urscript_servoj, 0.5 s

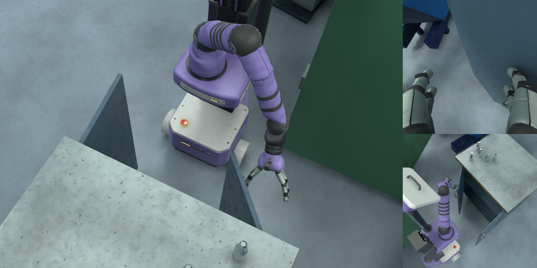R joints -46 37 15 116 -107 35 -122, 450 425 802, 66 22 -72, 16 -98 -15, 126, tips 18 -74 147, 18 75 146, -18 74 147, -18 -74 147. Torso joints 430. Camera 1194 467 2508, -44 -18 -88, -45 89 4
servoj([-0.8089, 0.6401, 0.2658, 2.0328, -1.8623, 0.6164, -2.1372])
rq_move(0)
set_thumb([0.018, -0.074, 0.147])
set_index([0.018, 0.075, 0.146])
set_middle([-0.018, 0.074, 0.147])
set_ring([-0.018, -0.074, 0.147])
set_torso([0.430])

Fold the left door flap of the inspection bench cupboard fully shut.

servoj([-0.5887, 0.7353, 0.2023, 2.0592, -2.3694, 0.5676, -2.0092])
set_index([0.018, 0.078, 0.144])
